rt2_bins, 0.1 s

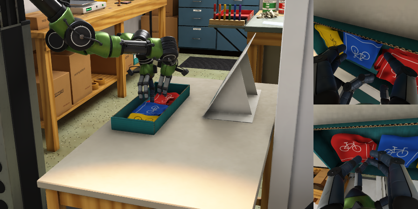R 454 272 68, -23 18 -96, 0 -98 -19, 19, tips 0 -18 145, 12 18 147, -12 18 147. L 398 228 44, 18 -43 -89, 0 90 -44, 89, tips 0 53 146, 12 -53 146, -12 -53 147. Base. Camera 1005 -1366 621, -32 89 -34, 94 33 -1

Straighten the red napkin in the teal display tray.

0 127 129 127 128 128 128 235 128 129 128 128 127 128 128 127 128 128 128 128 128 128 128 63 128 128 128 128 128 128 128 128 128 128 128 128
